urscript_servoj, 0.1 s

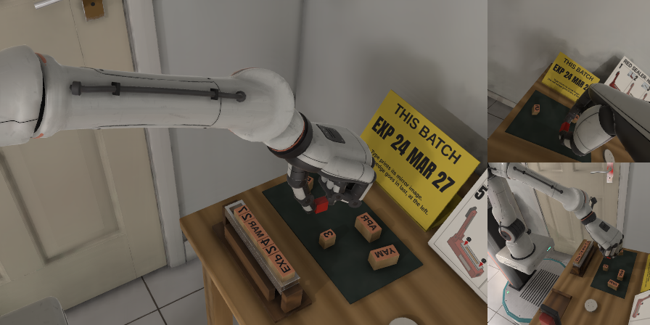R joints -7 1 115 -25 33 17, 624 57 840, 0 0 -100, 99 -11 0, 7, tips 22 45 176, 23 83 178, 9 64 89, -14 61 79, -31 60 72. Torso joints 306. Base. Camera 228 -416 1528, 33 63 -71, 88 -47 0
servoj([-0.1159, 0.0186, 2.0131, -0.4358, 0.5697, 0.2931])
rq_move(241)
set_thumb([0.022, 0.045, 0.176])
set_index([0.023, 0.083, 0.178])
set_middle([0.009, 0.064, 0.089])
set_ring([-0.014, 0.061, 0.079])
set_little([-0.031, 0.060, 0.072])
set_torso([0.306])
set_base([0.000, 0.000, 0.0000])

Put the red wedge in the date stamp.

servoj([-0.1436, -0.0433, 2.0435, -0.4469, 0.6107, 0.2894])
rq_move(255)
set_thumb([0.022, 0.054, 0.174])
set_index([0.024, 0.075, 0.175])
set_middle([0.009, 0.063, 0.090])
set_ring([-0.015, 0.062, 0.079])
set_base([0.000, 0.000, -0.0001])
